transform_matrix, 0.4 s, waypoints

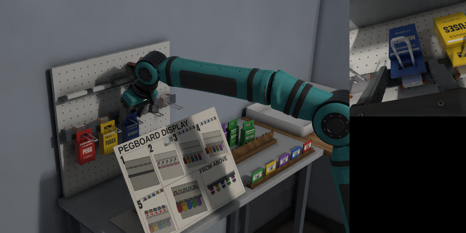R 831 344 1058, 50 8 -86, -16 99 -1, 66. Camera -416 1041 1672, 75 -53 -40, -57 -82 0
matrix: -0.849 -0.159 0.504 0.831 -0.140 0.987 0.076 0.344 -0.509 -0.006 -0.861 1.058; gripper: 0.066

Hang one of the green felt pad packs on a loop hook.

matrix: -0.849 -0.159 0.504 0.823 -0.140 0.987 0.076 0.343 -0.509 -0.006 -0.861 1.069; gripper: 0.072
